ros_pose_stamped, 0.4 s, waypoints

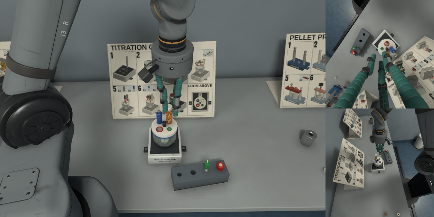R 433 -208 233, 0 0 -100, 6 100 0, 24. Base. Camera -68 -196 702, 73 2 -69, 0 -100 -3
pose: {position: {x: 0.4332, y: -0.2082, z: 0.2327}, orientation: {x: 0.030, y: 1.000, z: 0.002, w: 0.001}}
gripper: {position: 0.0245}
base: {forward: 0.0000, left: 0.0000, turn_left: 0.000}

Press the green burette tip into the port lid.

pose: {position: {x: 0.3467, y: -0.3035, z: 0.1676}, orientation: {x: 0.112, y: 0.994, z: 0.000, w: 0.000}}
base: {forward: 0.0000, left: 0.0001, turn_left: 0.000}
